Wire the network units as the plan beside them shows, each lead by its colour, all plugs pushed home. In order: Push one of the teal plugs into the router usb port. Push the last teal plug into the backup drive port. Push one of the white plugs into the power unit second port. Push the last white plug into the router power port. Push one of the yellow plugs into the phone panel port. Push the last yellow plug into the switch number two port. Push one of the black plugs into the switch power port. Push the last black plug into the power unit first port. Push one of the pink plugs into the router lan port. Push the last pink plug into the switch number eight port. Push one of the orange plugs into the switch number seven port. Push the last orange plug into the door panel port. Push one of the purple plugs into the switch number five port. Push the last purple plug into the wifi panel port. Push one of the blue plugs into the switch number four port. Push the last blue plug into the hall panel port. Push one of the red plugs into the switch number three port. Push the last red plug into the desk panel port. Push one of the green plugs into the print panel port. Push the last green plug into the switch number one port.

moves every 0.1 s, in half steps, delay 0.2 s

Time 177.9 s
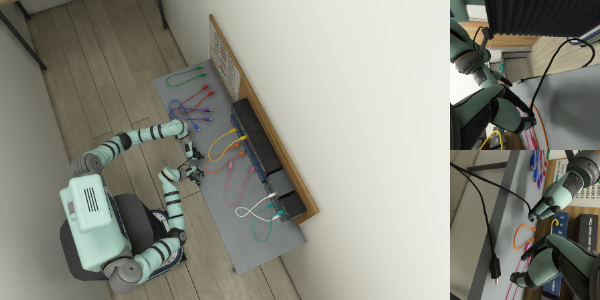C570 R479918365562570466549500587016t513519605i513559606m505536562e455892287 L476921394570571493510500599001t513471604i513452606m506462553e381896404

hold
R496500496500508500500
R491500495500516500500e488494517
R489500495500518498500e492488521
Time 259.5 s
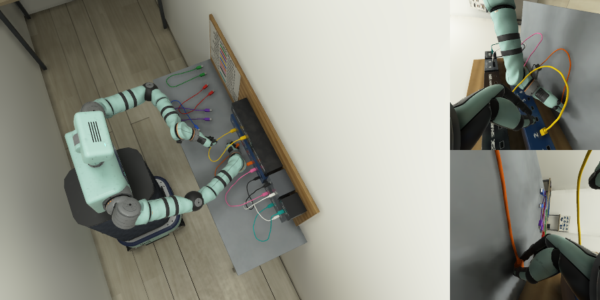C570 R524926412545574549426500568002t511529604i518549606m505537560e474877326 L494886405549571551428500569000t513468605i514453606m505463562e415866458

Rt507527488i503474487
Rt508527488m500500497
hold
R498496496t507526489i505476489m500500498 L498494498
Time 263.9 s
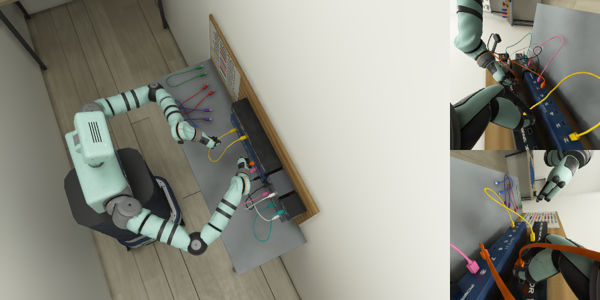C570 R537870369556578530463491592003t514528604i513550606m506538552e480848278 L499865396549571551428500569000t513468605i514453606m505463562e424853450

hold
Rt502523490i504477489
hold
Rt502522491i504478490
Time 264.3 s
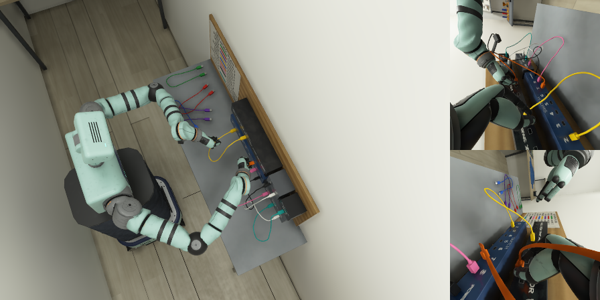C570 R537870369556578530463491592003t513529604i513550606m506538552e480848278 L499865396549571551428500569000t513468605i514453606m505463562e424853450

hold
hold
hold
hold
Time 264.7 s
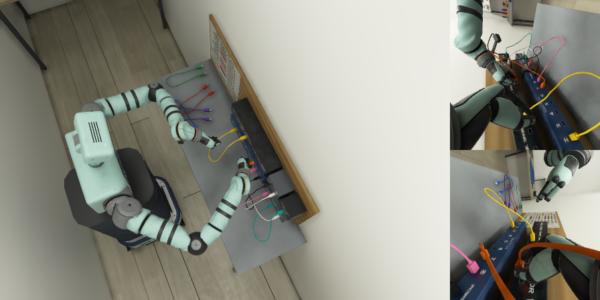C570 R537870369556578530463491592003t512529604i514550606m506538552e480848278 L499865396549571551428500569000t513468605i514453606m505463562e424853450

hold
hold
R496496500501498494500
R496498498503494488500t505521491
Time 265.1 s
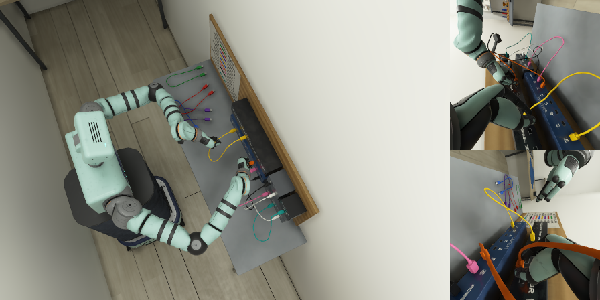C570 R537870369556578530463491592003t511529604i514550606m506538552e480848278 L499865396549571551428500569000t513468605i514453606m505463562e424853450

R498498498504492483500
R498498500504492481500
R496498500504492481500
R496498500504492483500t504523491i503477490
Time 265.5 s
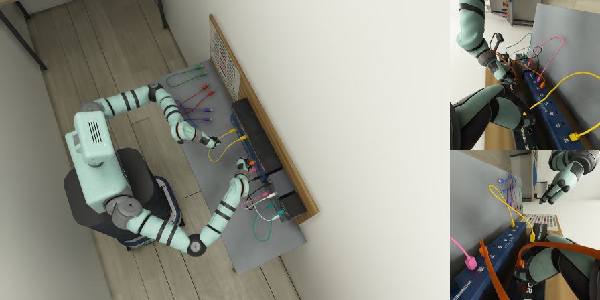C570 R537870369562570535457493590003t512529604i514550606m506538552e479851276 L499865395549571551428500569000t513468605i514453606m505463562e424853450

R496498500502494484500
R496498500503494486500
hold
Rt505521491i504479490
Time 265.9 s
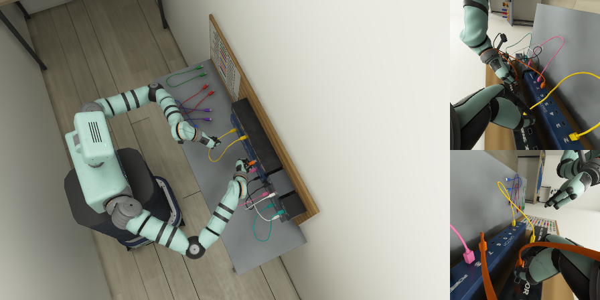C570 R537870369568561540452496588003t512529604i514550606m506538552e478854274 L499865396549571551428500569000t513468605i514453606m505463562e424853450

Rt505520492i503480491
Rt505519493i504481492
Rt503520492
Rt502521491i504480491
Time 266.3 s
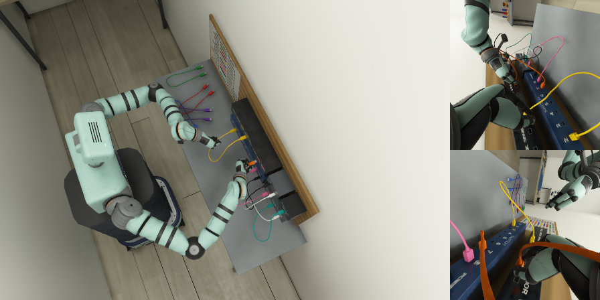C570 R537870369568561541452496587003t515528605i513550606m506538552e478854274 L499865396549571551428500569000t513468605i514453606m505463562e424853450

hold
hold
Rt500523491i504478490
Rt501524490i505477489
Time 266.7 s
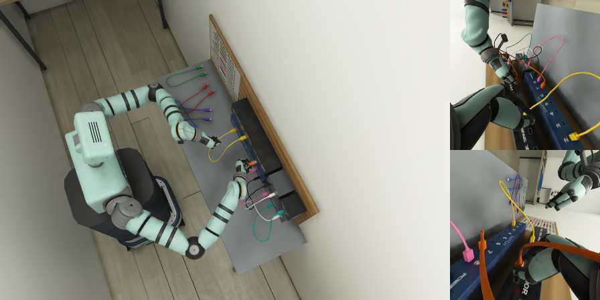C570 R537870369568561541452496587003t515528604i513550606m506538552e478854274 L499865396549571551428500569000t513468605i514453606m505463562e424853450

Ri505476489
Ri504477489
hold
Rt501523491
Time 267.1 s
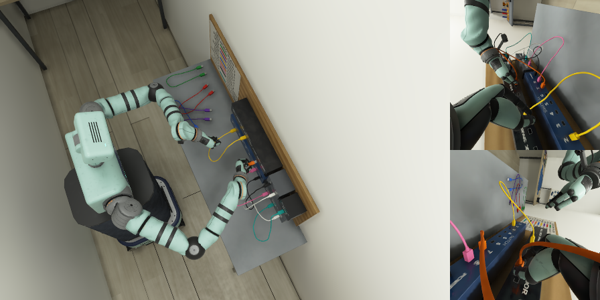C570 R537870369568561541452496587003t515528604i513550606m506538552e478854274 L499865396549571551428500569000t513468605i514453606m505463562e424853450

hold
hold
hold
hold
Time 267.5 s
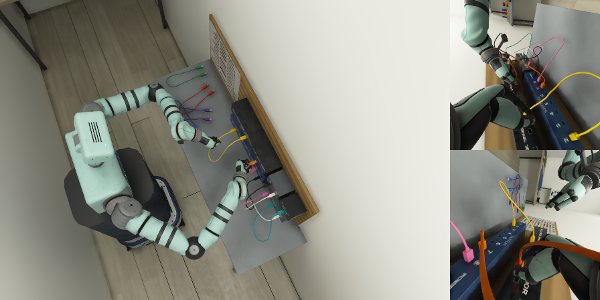C570 R537870369568561541452496587003t514528605i514550606m506538552e478854274 L499865396549571551428500569000t513468605i514453606m505463562e424853450

Rt501522491i503478490
hold
hold
hold
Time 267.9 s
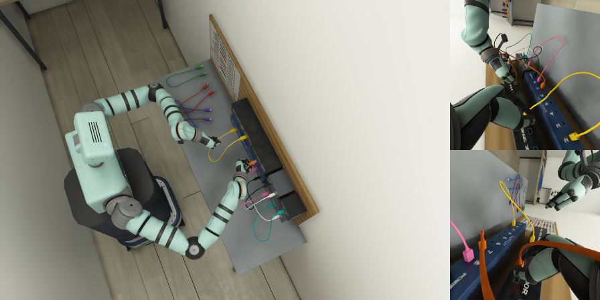C570 R537870369568561541452496587003t513528605i514550606m506538552e478854274 L499865396549571551428500569000t513468605i514453606m505463562e424853450

R498496502496502496500t502521492i503479491e504490504
R498496502489502495500e507482507
R498496502487502495500
R500496504487502495500
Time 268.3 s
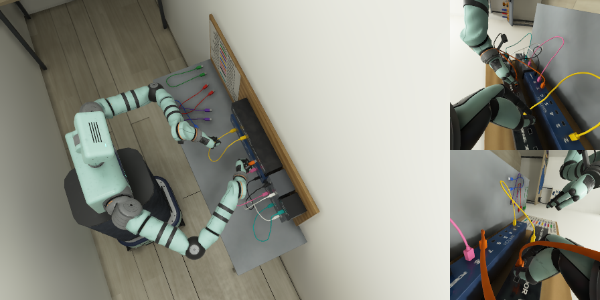C570 R538870369570561538452500588003t513528605i515550606m506538552e478852274 L499865395549571551428500569000t513468605i514453606m505463562e424853450

R505496506492502497500t503520492
R507496505i502480491
R509496505
R509496505
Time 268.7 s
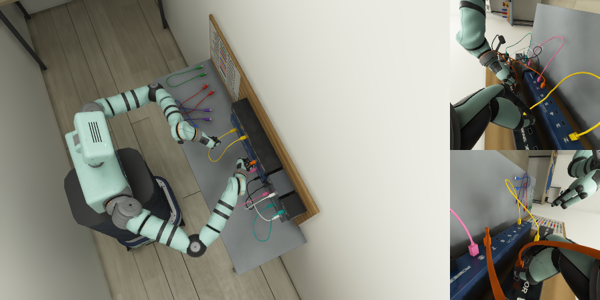C570 R539870370572561533453507588003t512528604i514550606m506538552e480850276 L499865396549571551428500569000t513468605i514453606m505463562e424853450

Rt503522491i504480491
Rt503525490i504479491
Rt503526489i504478490
Rt503526489
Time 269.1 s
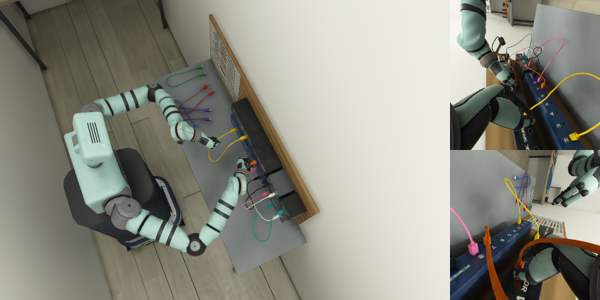C570 R539870370571561533453506588004t513527605i513549605m506538552e480851277 L498865395549571551428500569000t513468605i514453606m505463562e424853450

hold
hold
R498498504
R494498501
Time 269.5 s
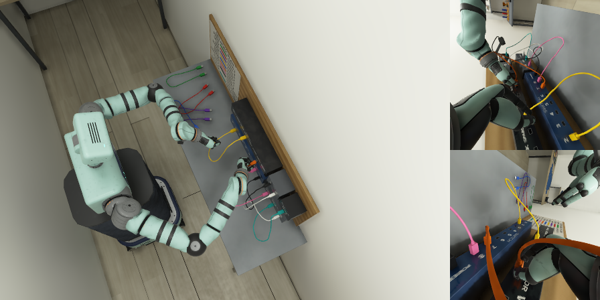C570 R539870370571562533453507588003t513527605i515549605m506538552e480851277 L499865395549571551428500569000t513468605i514453606m505463562e424853450

R490498497
R485496495
Rt504521491i502480491
Rt504514495i501487495
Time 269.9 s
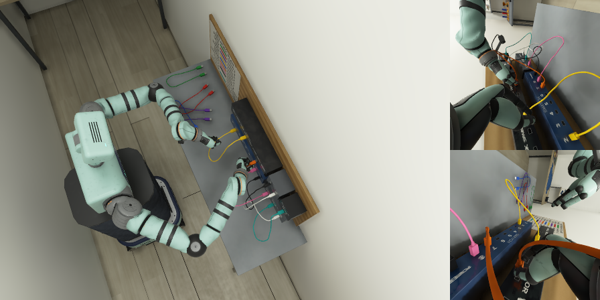C570 R538870369572561533453506588003t512528604i514549606m506538552e479850275 L499865396549571551428500569000t513468605i514453606m505463562e424853450

Rt503511497i500490497
Rt503512497i499489496
hold
hold
